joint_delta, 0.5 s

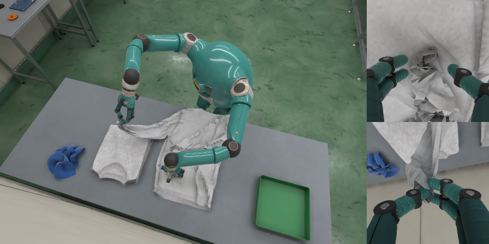R joints 132 43 -78 69 -92 73 127, 682 -4 324, 55 21 -81, -36 93 -1, 0, tips 0 -5 143, 12 6 146, -12 5 145. L joints 90 60 -57 73 -97 92 -24, 608 293 40, 0 0 -100, 57 -82 0, 57, tips 0 38 146, 12 -37 146, -12 -37 146. Torso joints 405. Base. Camera 755 558 1218, -30 -36 -88, -78 62 1

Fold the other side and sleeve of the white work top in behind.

Rt500509495i500491496m500492496 L487495496498493484499501t500500500i500500500m500500500 B500500500
